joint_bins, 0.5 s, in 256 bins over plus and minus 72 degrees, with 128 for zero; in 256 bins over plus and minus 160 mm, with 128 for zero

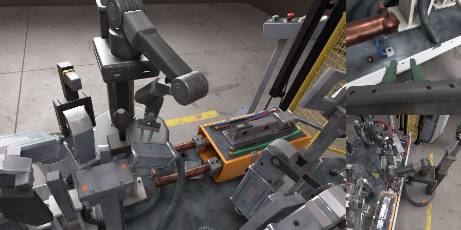R joints -17 114 109 -145 77 16, 324 7 494, 57 -41 -71, -37 -90 22, 29. Torso joints 455. Camera 1005 -216 1352, -66 35 -67, 38 92 10

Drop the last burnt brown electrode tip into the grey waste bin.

120 125 116 115 119 116 67 128
